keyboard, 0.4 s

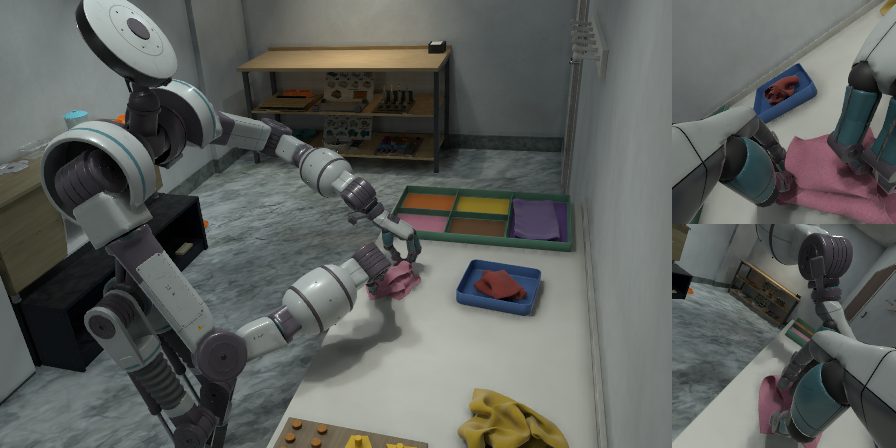R 43 982 1535, 6 95 30, 18 -30 94, 32, tips 21 32 153, 30 84 155, 6 84 155. L 135 982 1649, 8 100 -2, -95 8 29, 0, tips 21 -54 150, 29 -73 154, 6 -72 152. Base. Camera 1024, -3 45 89, 100 7 0

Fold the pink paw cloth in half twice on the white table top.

R> d1 f13 w3 x1
